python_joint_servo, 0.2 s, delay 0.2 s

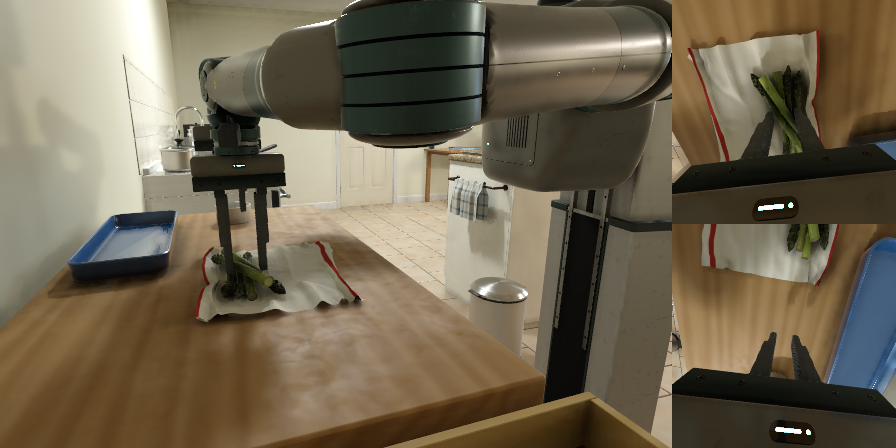R joints 88 24 -85 85 -92 95 -40, 671 -105 71, 0 -1 -100, 98 19 0, 28. L joints 83 32 -84 99 85 -94 -14, 618 148 30, -1 0 -100, 98 18 -1, 39. Torso joints 681. Base. Camera 539 742 235, -10 -96 -24, -99 11 -2
right.servo_j([1.544, 0.414, -1.482, 1.488, -1.610, 1.651, -0.694])
right.gripper.move(0.028)
left.servo_j([1.450, 0.562, -1.461, 1.721, 1.476, -1.636, -0.236])
left.gripper.move(0.039)
torso.move(0.681)
base.move(0.000, 0.000, 0.000)

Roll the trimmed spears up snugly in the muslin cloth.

left.servo_j([1.451, 0.556, -1.461, 1.712, 1.477, -1.637, -0.248])
left.gripper.move(0.038)
